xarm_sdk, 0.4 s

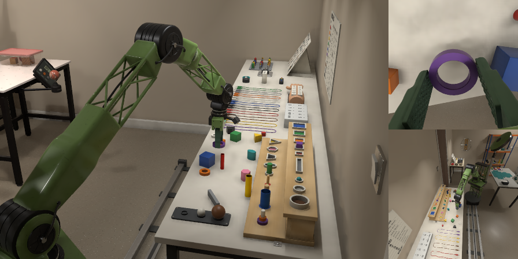R 970 247 65, 0 0 -100, -79 -62 0, 54. Base. Camera -154 -983 826, 58 72 -38, 78 -63 0
arm.set_servo_cartesian([969.8, 246.6, 64.9, -179.9, -0.3, -51.9])
arm.set_gripper_position(445)
base.move(0.0, 0.0, 0.0)

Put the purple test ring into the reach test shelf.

arm.set_servo_cartesian([931.0, 166.3, 105.4, -180.1, -0.1, -51.9])
arm.set_gripper_position(366)
